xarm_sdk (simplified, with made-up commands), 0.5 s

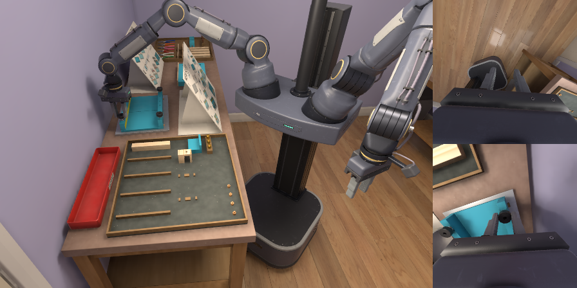R 513 -547 84, 0 0 -100, 58 -81 0, 28. L 378 370 141, 0 0 -100, 91 -42 0, 39. Base. Camera 1025 400 713, -61 -50 -62, -64 77 0
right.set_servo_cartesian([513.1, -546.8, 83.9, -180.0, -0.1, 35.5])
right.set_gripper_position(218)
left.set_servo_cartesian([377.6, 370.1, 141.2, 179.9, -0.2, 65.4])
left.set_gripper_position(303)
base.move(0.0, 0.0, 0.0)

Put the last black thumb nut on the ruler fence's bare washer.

right.set_servo_cartesian([513.1, -546.3, 83.3, -179.9, 0.1, -23.4])
right.set_gripper_position(158)
left.set_servo_cartesian([377.7, 370.3, 141.1, 179.9, -0.1, 65.5])
